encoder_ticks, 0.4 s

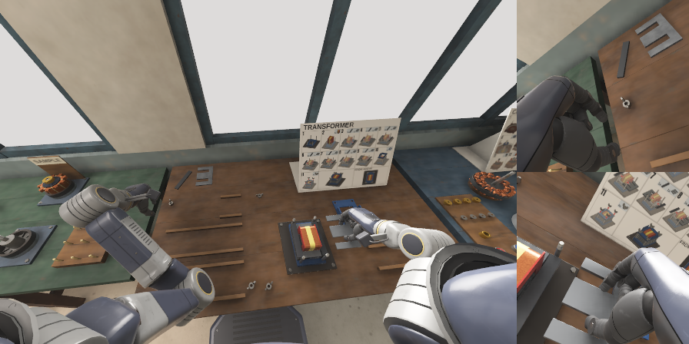R joints -39 -45 66 128 53 -65 -6, 307 -320 889, 2 15 -99, 100 -3 2, 20, tips 15 23 125, 15 70 125, 7 45 63, -10 43 56, -22 42 51. L joints -23 23 54 118 -3 -97 -28, 437 319 932, 0 0 -100, -99 -15 0, 17, tips 15 -24 124, 15 -69 125, 7 -43 74, -10 -40 66, -21 -39 59. Torso joints 594. Base. Camera 109 -9 1455, 65 -7 -76, -10 -99 0
1608,1538,2800,3509,2656,1304,1984,20,15,23,125,15,70,125,7,45,63,-10,43,56,-22,42,51,1788,2310,2668,3389,2009,940,1732,17,15,-24,124,15,-69,125,7,-43,74,-10,-40,66,-21,-39,59,594,0,0,2048

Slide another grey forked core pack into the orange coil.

1647,1536,2732,3517,2614,1337,1983,5,17,40,120,17,54,121,7,45,63,-10,42,56,-21,41,51,1788,2309,2668,3389,2010,940,1732,17,15,-24,124,15,-69,125,6,-43,74,-10,-40,65,-21,-39,59,594,0,0,2048
